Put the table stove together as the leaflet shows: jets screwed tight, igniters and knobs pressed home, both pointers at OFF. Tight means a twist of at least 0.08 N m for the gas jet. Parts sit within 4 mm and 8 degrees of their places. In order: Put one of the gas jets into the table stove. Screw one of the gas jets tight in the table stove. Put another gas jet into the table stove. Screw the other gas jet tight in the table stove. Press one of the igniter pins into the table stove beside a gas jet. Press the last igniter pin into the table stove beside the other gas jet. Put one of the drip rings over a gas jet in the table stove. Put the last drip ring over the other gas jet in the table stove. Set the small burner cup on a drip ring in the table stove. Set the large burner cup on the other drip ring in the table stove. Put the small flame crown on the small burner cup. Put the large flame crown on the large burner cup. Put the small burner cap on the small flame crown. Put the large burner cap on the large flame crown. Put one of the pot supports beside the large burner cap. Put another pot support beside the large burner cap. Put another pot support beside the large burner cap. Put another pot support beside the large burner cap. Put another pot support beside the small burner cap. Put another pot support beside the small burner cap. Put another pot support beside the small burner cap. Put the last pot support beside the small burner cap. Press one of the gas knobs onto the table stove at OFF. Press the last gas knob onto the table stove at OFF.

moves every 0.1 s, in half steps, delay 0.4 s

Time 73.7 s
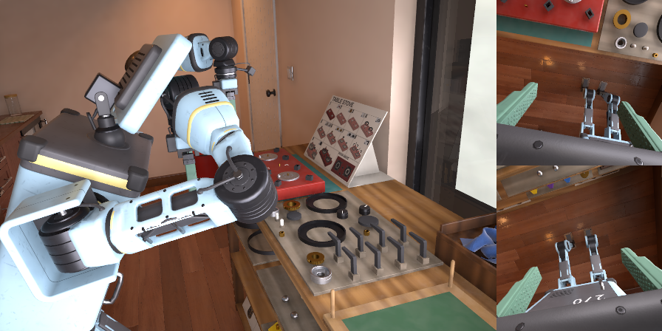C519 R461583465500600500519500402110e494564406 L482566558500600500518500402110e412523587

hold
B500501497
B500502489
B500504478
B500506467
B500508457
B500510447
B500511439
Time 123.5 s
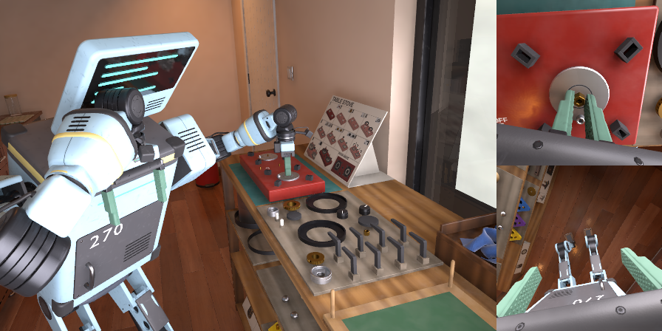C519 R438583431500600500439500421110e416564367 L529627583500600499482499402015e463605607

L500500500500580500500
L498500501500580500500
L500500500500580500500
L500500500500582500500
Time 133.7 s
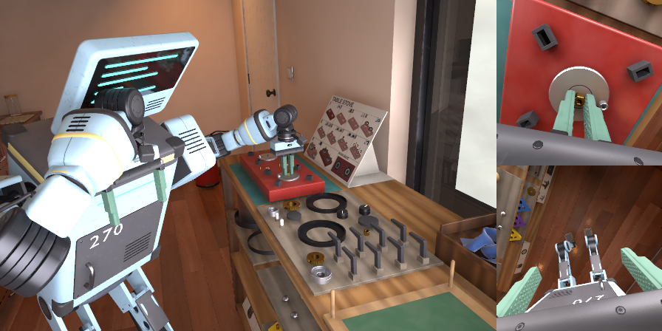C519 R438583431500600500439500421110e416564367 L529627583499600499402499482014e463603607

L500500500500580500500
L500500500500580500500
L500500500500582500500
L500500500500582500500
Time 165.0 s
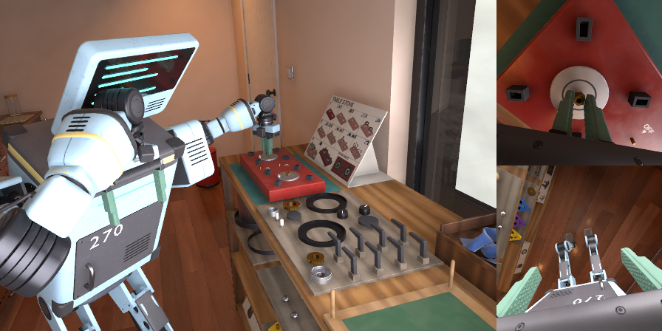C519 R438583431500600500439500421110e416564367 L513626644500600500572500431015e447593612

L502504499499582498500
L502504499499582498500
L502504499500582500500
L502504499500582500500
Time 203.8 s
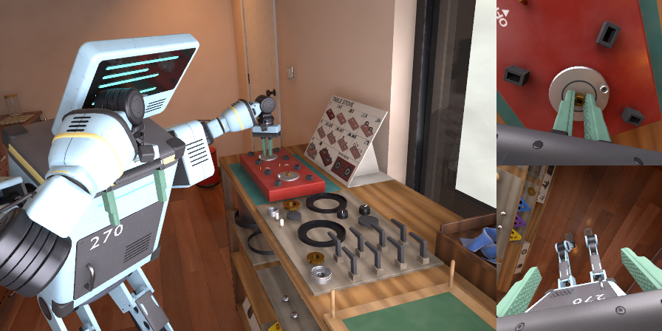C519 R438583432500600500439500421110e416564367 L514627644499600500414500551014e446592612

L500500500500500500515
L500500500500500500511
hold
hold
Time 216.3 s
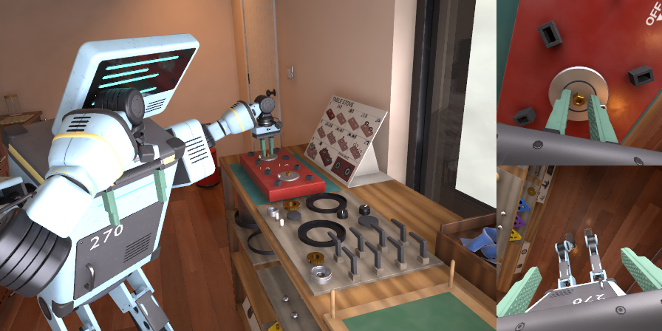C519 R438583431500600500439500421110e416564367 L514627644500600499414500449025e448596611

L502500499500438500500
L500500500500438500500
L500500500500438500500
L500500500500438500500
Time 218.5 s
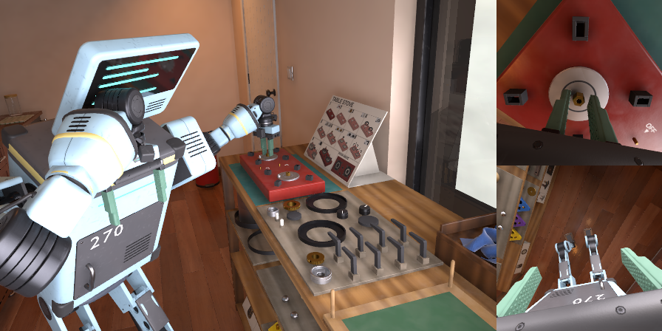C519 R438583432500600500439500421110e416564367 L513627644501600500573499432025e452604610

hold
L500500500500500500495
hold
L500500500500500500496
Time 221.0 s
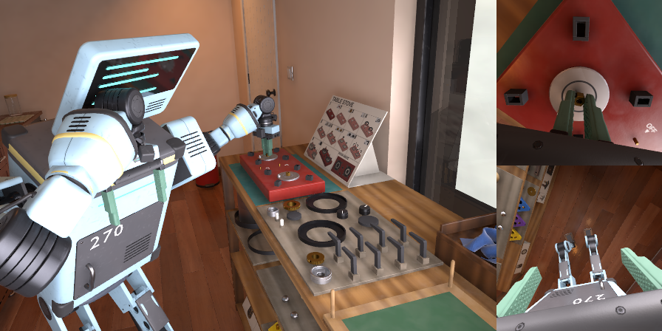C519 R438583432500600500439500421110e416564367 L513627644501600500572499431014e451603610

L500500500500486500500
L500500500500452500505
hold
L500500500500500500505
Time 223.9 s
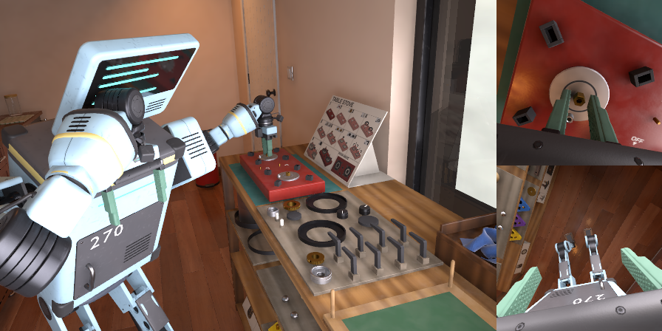C519 R438583432500600500439500421110e416564367 L513627644501600500542499409025e450602610

hold
L500500500500500500495
L500500500500500500495
hold
L500500500500500500495
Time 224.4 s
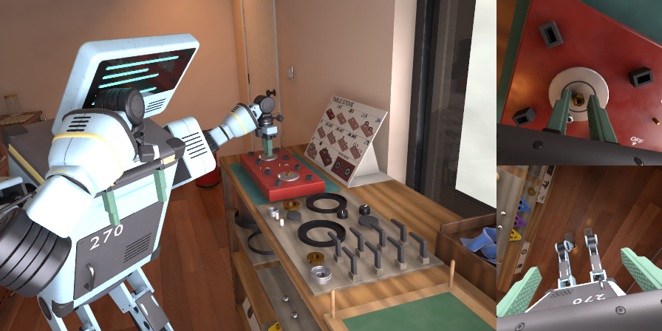C519 R438583432500600500439500421110e416564367 L514627644501600500542499409020e451602610

hold
L500500500500500500496
L500500500500500500505
hold
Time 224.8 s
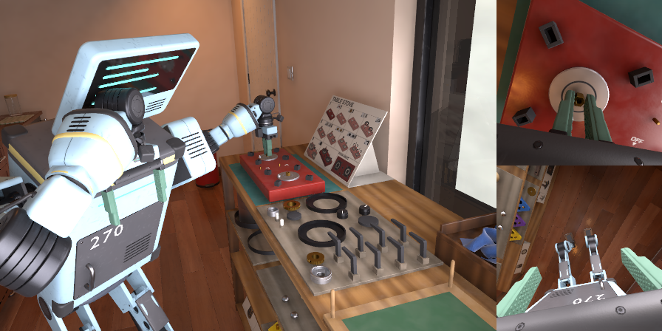C519 R438583432500600500439500421110e416564367 L514627644501600500542499409014e451602610

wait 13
L500500500500504500500
L500500500500512500500
L499500498500520500500
L499500498500524500500
L500500500500496500500
hold
hold
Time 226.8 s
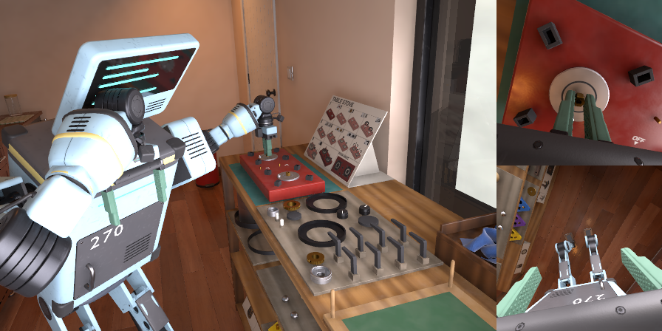C519 R438583432500600500439500421110e416564367 L514627644501600500537499407014e450602610

hold
hold
L500500500500500500514
L500500500500500500511
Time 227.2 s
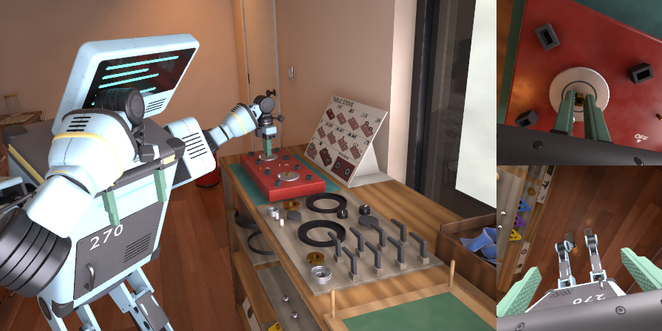C519 R438583432500600500439500421110e416564367 L513627644501600500536499407014e450602610

hold
hold
hold
hold
hold
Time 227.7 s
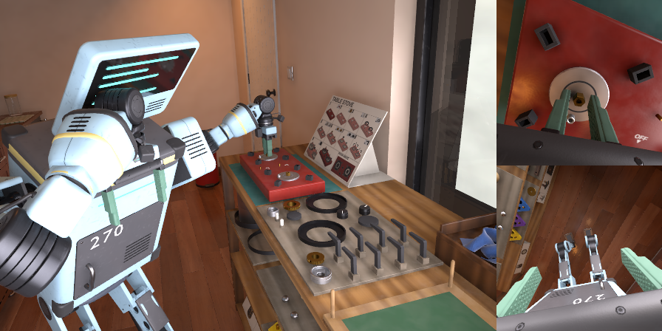C519 R438583432500600500439500421110e416564367 L513627644501600500536499407025e450602610

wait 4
L500486500e497484503
L499470498e494466508
L500450489e491452510
L501442472500502500500e493458509
L501456444500506500500e482472504
L502480421500508500500e475490502
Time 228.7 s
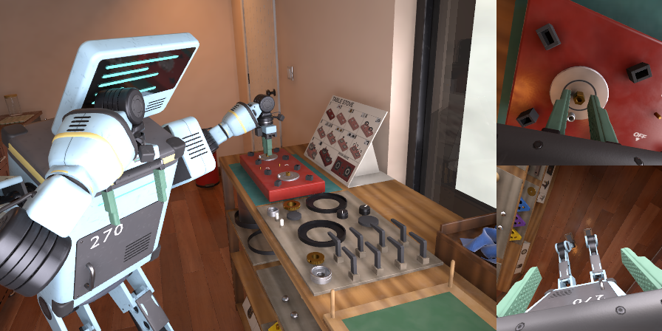C519 R438583432500600500439500421110e416564367 L514624644501600500536499407025e450598611

L499494409500508500500e477498502
L500498404498510501503
L502500404498510501500e484490502
L502502404498508501496e486478503
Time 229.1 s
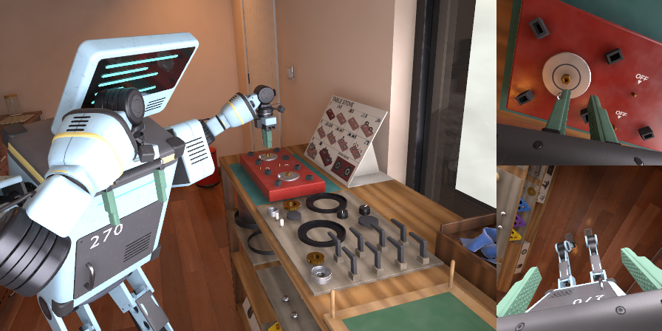C519 R438583431500600500439500421110e416564367 L514615633502600500533500406025e446592612

L502502404498508501500
L502502404498510501500
L502502404498510501500
L502502404498508501500
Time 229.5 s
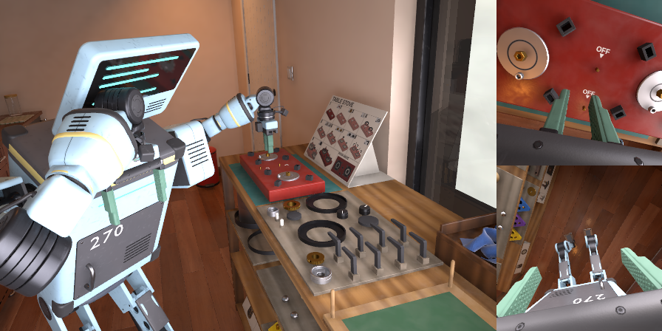C519 R438582432500600500439500421110e416564367 L514615613501600500527500404024e442590612

L502500404498508501500
L502498406498510501503
L502496404500510500500e543490495
Re497498497 L500496404500510500496
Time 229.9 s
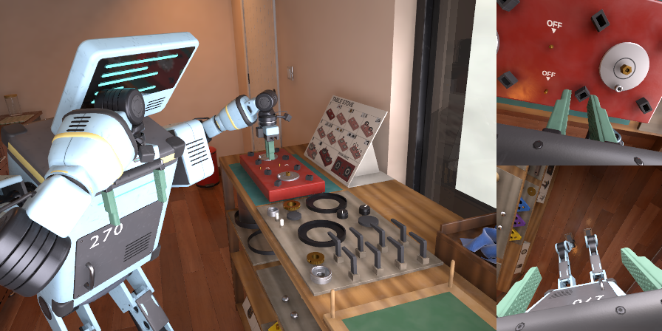C519 R438583432500600500439500421110e416564367 L514615592501600500520500402024e446591612

L500498404498508501500
L502498406498508501500
L502504406498510501500
L504502403498510501500
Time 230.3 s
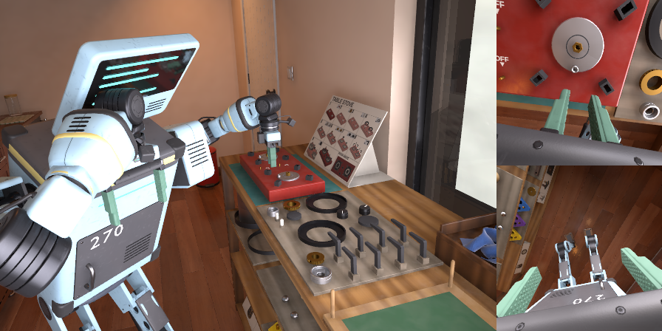C519 R438583431500600500439500421110e416564367 L514614572500600501513501401023e455589611

L504502403498508501500
L504502403500508500503
L500500500500500500500
hold
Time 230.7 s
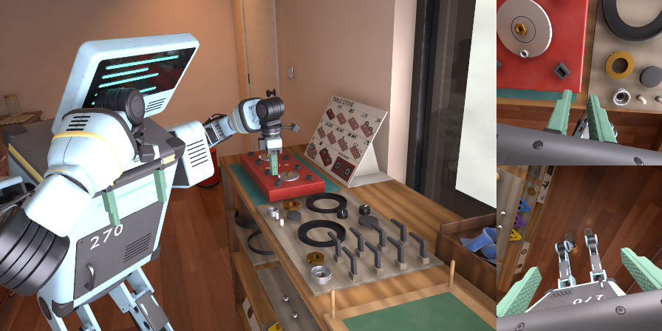C519 R438583432500600500439500421110e416564367 L515615551500600500507500400023e469586608

L496500529498498501496
L499500503500500500500
hold
L502500499
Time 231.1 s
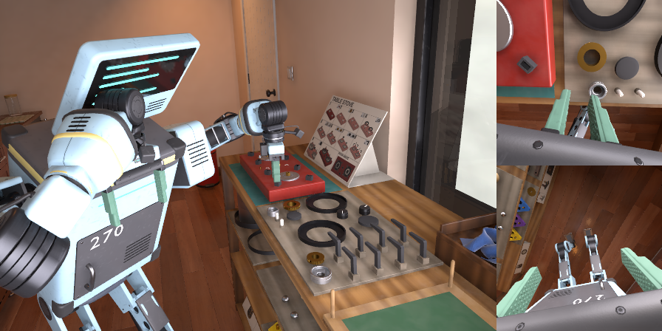C519 R438583431500600500439500421110e416564367 L515615545500600500506500400026e477585605

L499502496
L499504490500502500500
L501508480
L502512470500504500500
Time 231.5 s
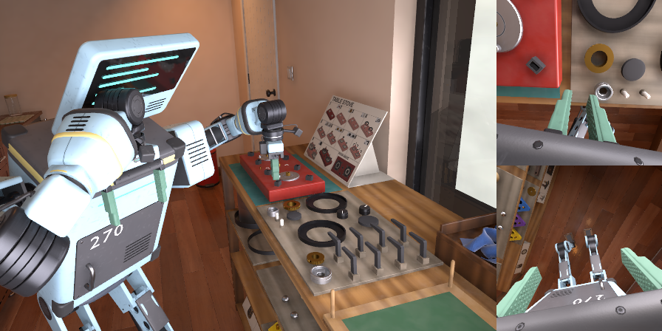C519 R438583431500600500439500421110e416564367 L515615546500600500505500400022e474586606

L501514461
L500516458500504500500
L501518455500504500500
L499520456499504498500
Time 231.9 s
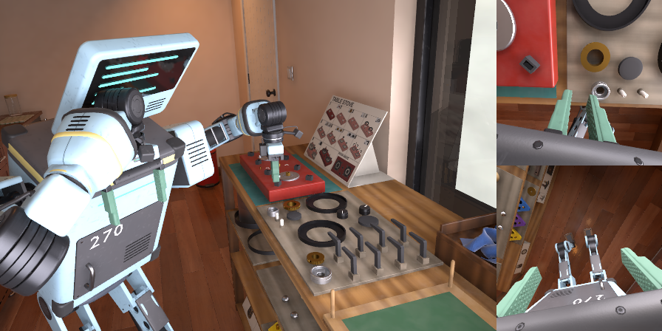C519 R438583431500600500439500421110e416564367 L515616542500600500504500400022e477585605

L499520456497504499500
L500500500500500500500
hold
hold
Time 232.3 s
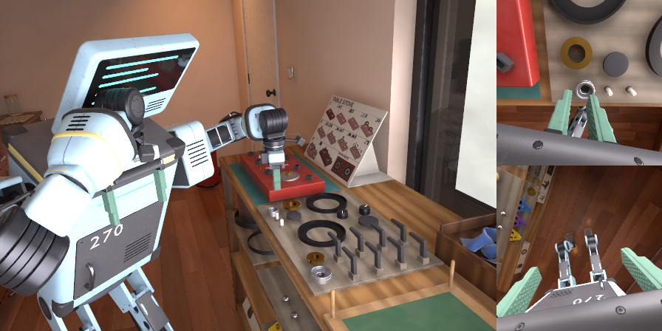C519 R438583431500600500439500421110e416564367 L515620533500600500501500400022e484584601

hold
hold
R501502496
R497506484e480496486 L499502496
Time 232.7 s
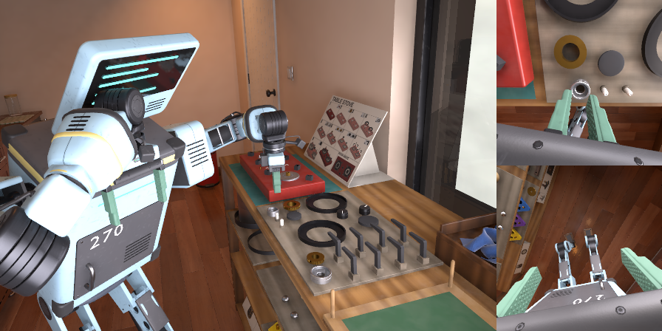C519 R438583432500600500439500421110e416564367 L515620533500600500501500400022e484584601

R493510469e458490471 L497504491
R492514454e440486462 L495510480500502500500
R493518443e428486460 L497514473
R492518441e423484462 L495516468500504500500e524504483
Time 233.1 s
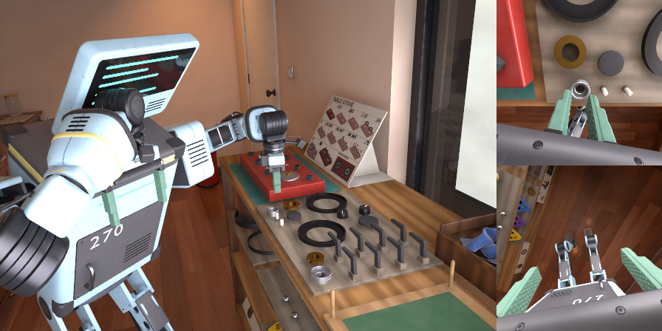C519 R438583430500600500439500421110e414563366 L515620532500600500501500400022e485584601

R492518441e420482467 L494516466
R490518442e422486473 L495520468
R490516442e426486477 L496524472498502501500
R491518446e436494482 L499522479
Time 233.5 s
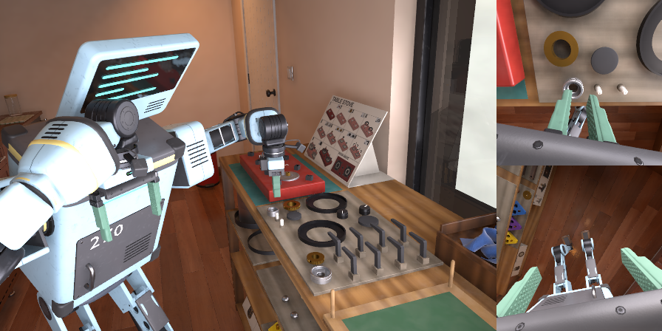C519 R436587419500600500439500421110e400560357 L514623527500600500499500400022e489584598

R493514450 L501518485500500500500
R495514462 L501516491
R497508473 L500508494
R500506487
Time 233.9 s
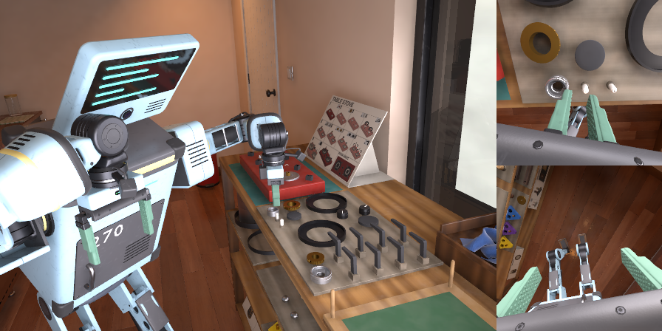C519 R434590407500600500439500421110e384558352 L513627521500600500498500400022e493583595

R499502496
R500500500
hold
hold
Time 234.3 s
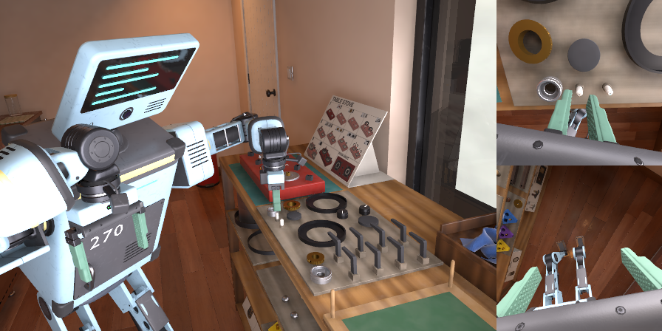C519 R433593401500600500439500421110e379561350 L513630520500600500498500400022e494583594

L500504500
L500508500
L500514500
L498518501
L498520501
L498520501
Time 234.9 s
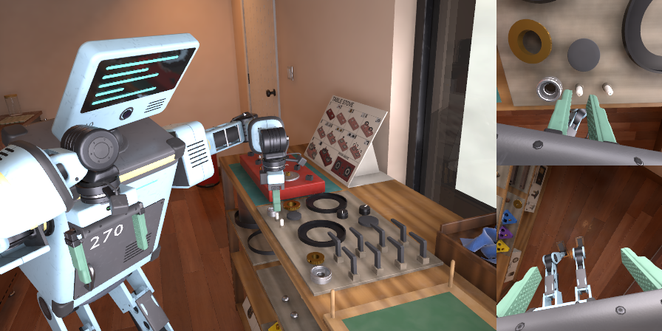C519 R433593401500600500439500421110e379561350 L513630520500600500498500400022e494583594

L500518500
L500514500
L500510500
L500508500
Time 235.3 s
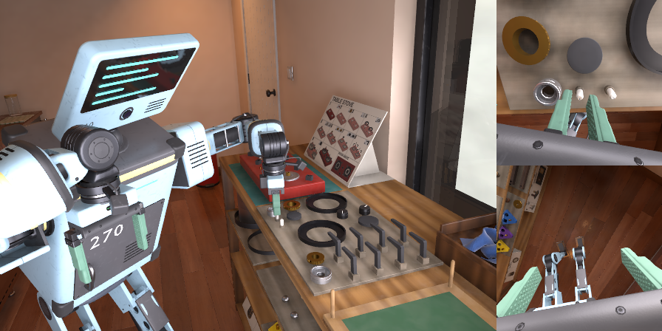C519 R433593401500600500439500421110e379561350 L513634520500600500498500400022e494584594

hold
hold
hold
L499500498500500500478
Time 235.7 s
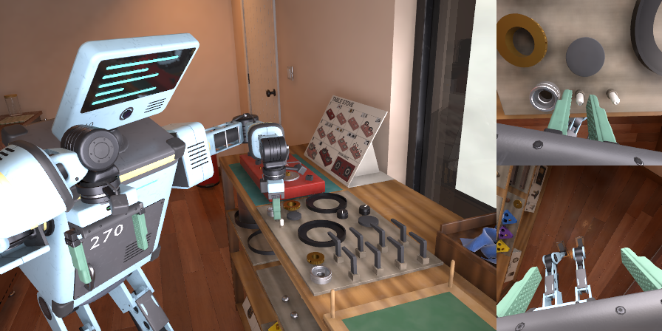C519 R433593401500600500439500421110e379561350 L513637520500600500498500400022e494584594

hold
L500500500
hold
hold
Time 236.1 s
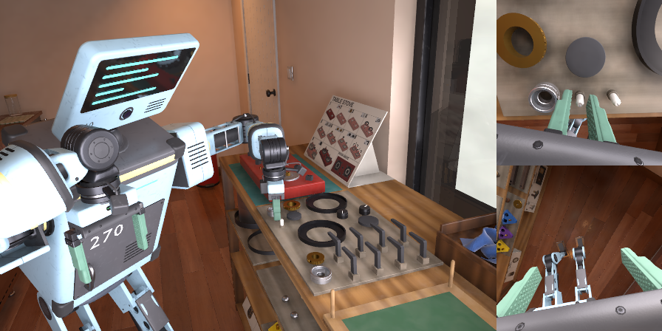C519 R433593401500600500439500421110e379561350 L513637520500600500498500400013e494584594

hold
L500486500
L500470500
L500450500
L499434503
L499424509
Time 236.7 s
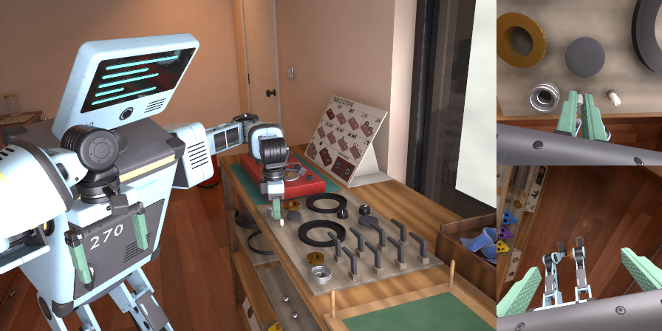C519 R433593401500600500439500421110e379561350 L513637520500600500498500400009e494584594

L503424520500498500500
L506444547500496500500
L507468572500494500500
L509488586500492500500
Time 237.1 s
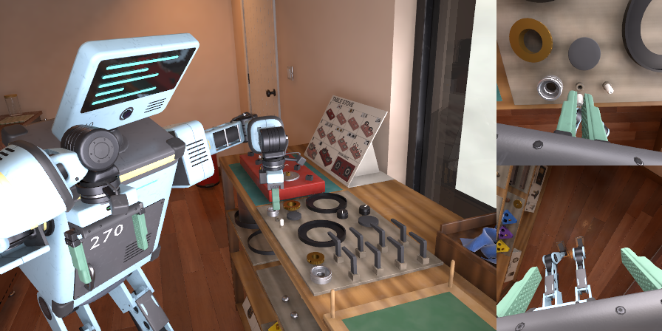C519 R433593401500600500439500421110e379561350 L513625520500600500498500400009e494583594

L513498589500490500500
L514500588501492502500
L512500587502492499500
L509500586502492499500e439514526
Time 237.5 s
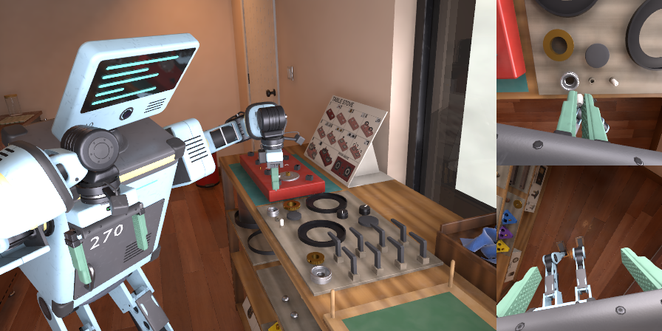C519 R433593401500600500439500421110e379561350 L514615531501600499501499400009e485586600

L507500587502492499500
L507500587500492500500e443502518
L509502586500492500500e445490518
L509506586502492499500
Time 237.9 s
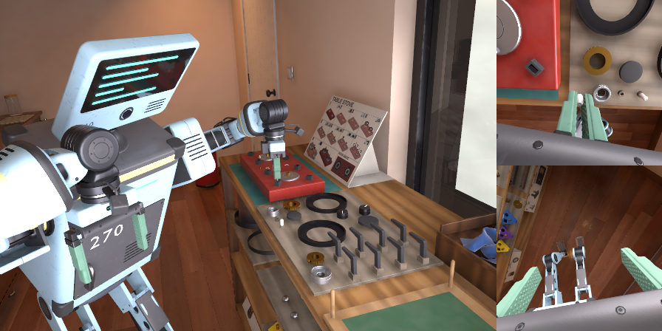C519 R433593401500600500439500421110e379561350 L517615550501600499508499400009e471591607

L510510581502492499500e459498510
L508516563500494500500
L507524542502496499500
L505524520
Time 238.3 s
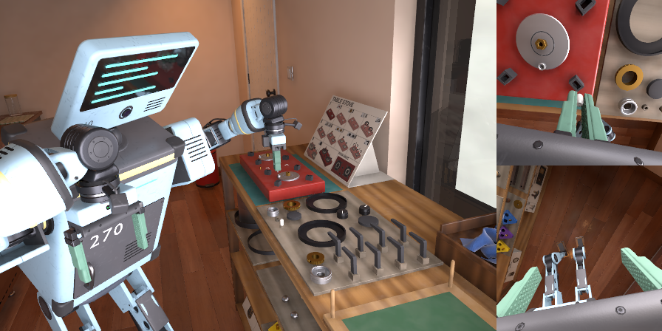C519 R433593401500600500439500421110e379561350 L518615569500600499514499401009e459591610

L501518504
L500510500
hold
hold
